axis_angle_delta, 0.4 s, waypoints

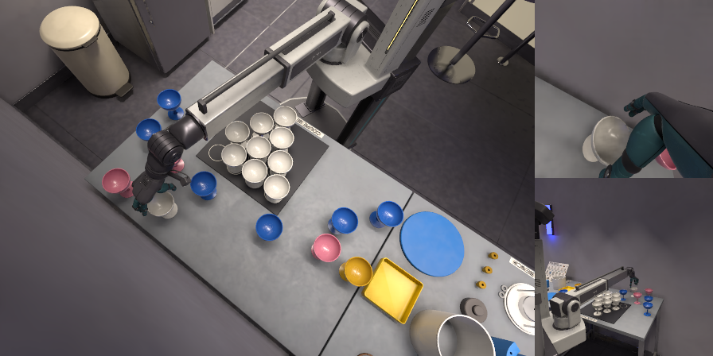R 898 226 133, 0 -1 -100, 98 19 -1, 93, tips 15 -10 122, 24 104 119, 6 105 123, -8 32 79, -18 32 71. Base. Camera 763 581 981, -22 -27 -94, -85 52 5

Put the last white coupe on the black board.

position: 0.6 -0.1 -0.8; rotation: 0.31 -0.51 0.80 0.7; thumb: 0.0 0.0 0.0; index: 0.0 0.0 0.1; middle: 0.0 0.0 0.0; ring: 0.0 0.0 0.0; little: 0.0 0.0 0.0
base: 0.0 0.0 0.0
